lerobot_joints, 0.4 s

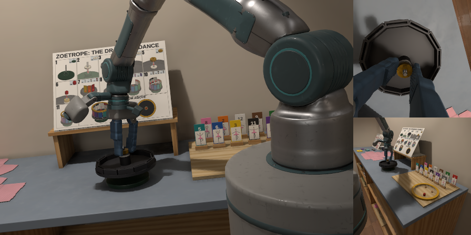R joints -42 51 84 12 46 -11, 474 452 842, -11 10 -99, -69 70 15, 29. Torso joints 179. Base. Camera -696 223 1213, 97 4 -23, 1 -99 -11
{"j1.pos": -42.2, "j2.pos": 51.3, "j3.pos": 83.9, "j4.pos": 11.7, "j5.pos": 46.1, "j6.pos": -10.6, "grip.pos": 32, "t1.pos": 179.2, "forward.pos": 0.0, "left.pos": 0.0, "turn_left.pos": 0.0}

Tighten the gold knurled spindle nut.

{"j1.pos": -42.9, "j2.pos": 49.0, "j3.pos": 89.2, "j4.pos": 9.1, "j5.pos": 35.0, "j6.pos": 46.1, "grip.pos": 23, "t1.pos": 179.1, "forward.pos": 0.1, "left.pos": 0.1, "turn_left.pos": 0.0}
